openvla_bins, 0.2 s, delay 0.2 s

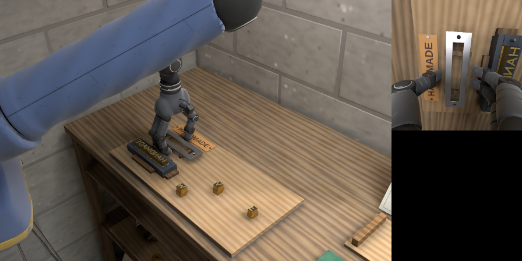R -58 31 1348, 6 82 56, -76 40 -50, 66, tips 0 -45 176, 15 43 178, -15 43 178. Camera 829, -6 -82 -57

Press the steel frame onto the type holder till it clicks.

128 128 128 128 128 128 92 128 129 127 128 128 128 128 127 128
